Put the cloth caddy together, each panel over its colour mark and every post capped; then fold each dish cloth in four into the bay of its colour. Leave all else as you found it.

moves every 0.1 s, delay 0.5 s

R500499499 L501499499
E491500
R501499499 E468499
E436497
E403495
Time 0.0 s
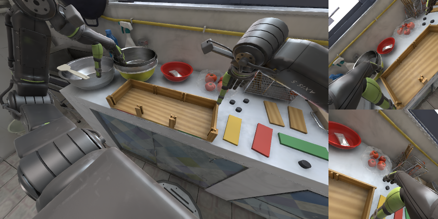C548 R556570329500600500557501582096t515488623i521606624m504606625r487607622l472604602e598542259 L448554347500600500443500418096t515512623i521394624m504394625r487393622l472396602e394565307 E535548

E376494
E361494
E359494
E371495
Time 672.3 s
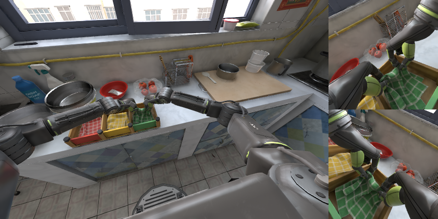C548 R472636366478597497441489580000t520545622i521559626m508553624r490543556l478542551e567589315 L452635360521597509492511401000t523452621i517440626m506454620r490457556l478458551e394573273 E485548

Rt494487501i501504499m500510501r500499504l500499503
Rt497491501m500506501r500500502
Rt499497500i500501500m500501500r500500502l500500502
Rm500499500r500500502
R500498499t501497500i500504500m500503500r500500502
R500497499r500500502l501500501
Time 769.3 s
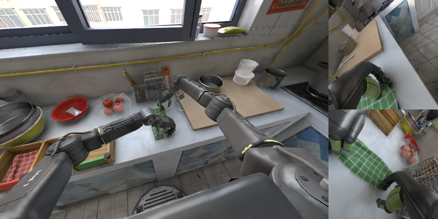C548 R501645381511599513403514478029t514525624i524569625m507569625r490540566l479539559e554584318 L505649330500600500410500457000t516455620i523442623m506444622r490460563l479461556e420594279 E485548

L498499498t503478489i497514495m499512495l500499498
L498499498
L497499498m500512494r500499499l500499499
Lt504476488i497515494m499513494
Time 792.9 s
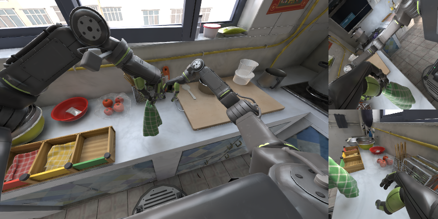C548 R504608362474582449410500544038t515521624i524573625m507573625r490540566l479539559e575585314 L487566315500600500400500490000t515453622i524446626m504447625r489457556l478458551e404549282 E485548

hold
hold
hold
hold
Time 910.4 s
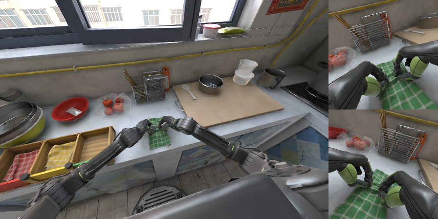C548 R495648336459591495471493596000t518543622i524558625m507558624r490543556l478541551e588618278 L480647332539591514520507402000t517448619i524447624m505449621r490457556l478458551e410617251 E485548

R500486499e503494507 L499486499i497515493
R500486500e503494508 L499486499i497516493
R501486499e501496506 L499487500
R501486499 L499487500
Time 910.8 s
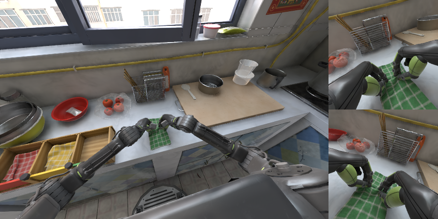C548 R495644336459591495471493596000t518543622i524558625m507558624r490543556l478541551e588617279 L481643332539591514520507402000t516448619i523445625m504450622r490457556l478458551e409616252 E485548

R501486499m499486493 L499487499
R500488499 L499489499
R500491499 L499492499
R501494499 L499495499
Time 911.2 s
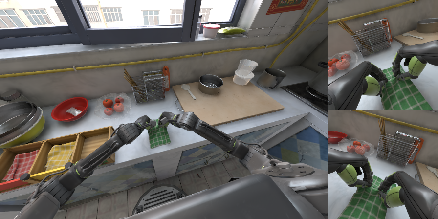C548 R495637336459591495471493596000t518543622i524559625m507558624r490543556l478541551e588615282 L481637332539591514520507402000t516448619i522444625m504450622r490457556l478458551e409615254 E485548

hold
hold
R500499500m497486493
L498500499
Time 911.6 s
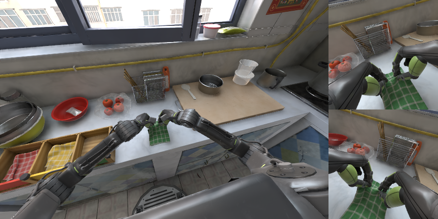C548 R494634336459591495471493596000t518543622i524559625m508558624r490543556l478541551e588614283 L481633332539591514520507402000t516448619i521444625m505450622r490457556l478458551e409614255 E485548

hold
hold
hold
hold
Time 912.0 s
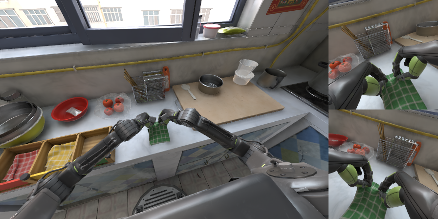C548 R495633336459591495471493596000t518543622i524559625m507558624r490543556l478541551e588614284 L481633332539591514519507402000t516448619i521444625m505450622r490457556l478458551e409614255 E485548

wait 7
R500497499 L499498499
R500495499 L498497500
R501492499 L498493500
R501489499 L499490500
R500486500 L499486499
R500483500 L499484499
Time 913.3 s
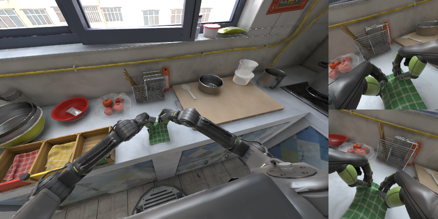C548 R494633336459591495471493596000t518543622i524559625m505558624r490543556l478541551e588614284 L481632332539591514519507402000t516448619i521444625m505450622r490457556l478458551e409614255 E485548

R501482500 L498482499e497492509
R501482500 L498482500
R500481500 L498482499
R500482499500499500500 L497482499500501501500
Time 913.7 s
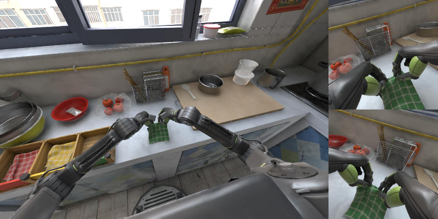C548 R494629336459591495471493596000t518543622i524559625m505558624r490543556l478541551e587613285 L481629332539591514520507402000t516448619i521444625m505450622r490457556l478458551e409612257 E485548

R499481499501498500500 L497483498
R498482498501497499500 L496483497501502502500
R496482498502496499500 L494483497501503503500
R494482497502495499500 L492484497500504503500
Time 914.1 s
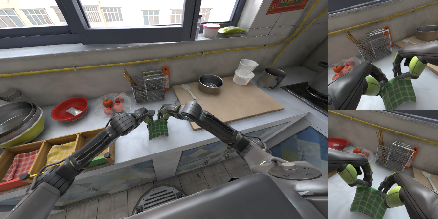C548 R494622337459591495471493596000t518543622i524559625m505558624r490543556l478541551e586611289 L480621332539591514520507402000t516448619i521444625m505450622r490457556l478458551e408609260 E485548

R493483496502495499500 L492484497500504503500
R492483496502495499500 L491484497501504504500
R492483497502495499500 L491484497501504504500
R492483497502495499500 L492484497501504503500
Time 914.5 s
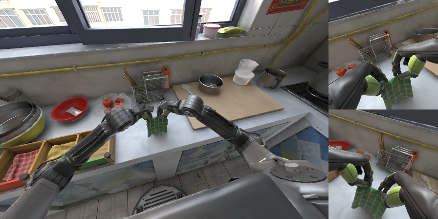C548 R493615336460592494467492594000t518543622i524559625m505558624r490543556l478541551e585609293 L479614332537592514516509402000t516448619i521444625m505450622r490457556l478458551e407606263 E485548

R492483497502494499500 L491484497501504503500
R492483497502494499500 L491484497501504504500
R492483497502495499500 L491485497500504504500
R493484497502495499500 L492486497500505503500
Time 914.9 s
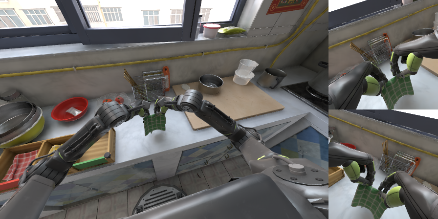C548 R490609335462592494460489591000t518543622i524559625m505557624r490543556l478541551e582606297 L476608331534593513509510401000t516448620i521444625m505450622r490457556l478458551e404602265 E485548

R494487497502495499500 L493487497500504503500
R495489497501496500500 L494489498501503502500e493489502
R497492498 L496492498501502502500e494492501
R499494498501498500500 L497495498
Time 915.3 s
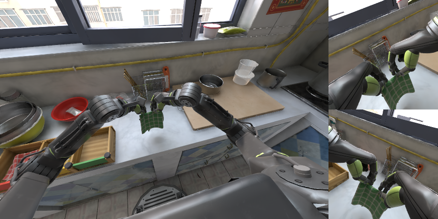C548 R487602334464593494453488587000t518543622i524559625m505557624r490543556l478541551e578603302 L473602330530595512503511401000t516448620i521444625m505450622r490457556l478458551e402598266 E485548

hold
R500498499
hold
hold
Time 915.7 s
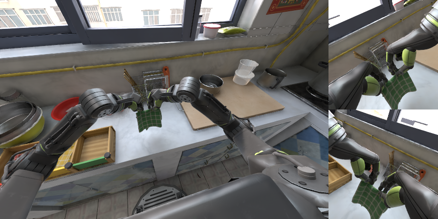C548 R485598333465593494448487585000t518544622i524559625m505557624r490543556l478541551e575601305 L471597329527596511498512401000t516448620i521444625m505450622r490457556l478458551e399594267 E485548

hold
hold
hold
hold
